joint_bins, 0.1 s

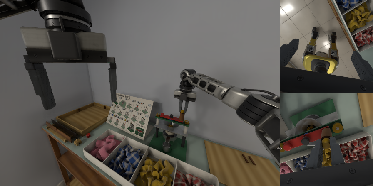R joints 99 49 -82 56 -93 105 60, 534 -422 1119, -1 0 -100, -80 -60 0, 16. L joints 124 15 -73 84 -57 116 -98, 341 31 1314, 0 0 -100, 0 -100 0, 110. Torso joints 467. Base. Camera 129 -28 1386, 91 -28 -30, -29 -96 0

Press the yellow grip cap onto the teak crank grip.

127 127 128 127 128 127 128 0 128 128 128 128 128 128 128 255 128 128 128 128
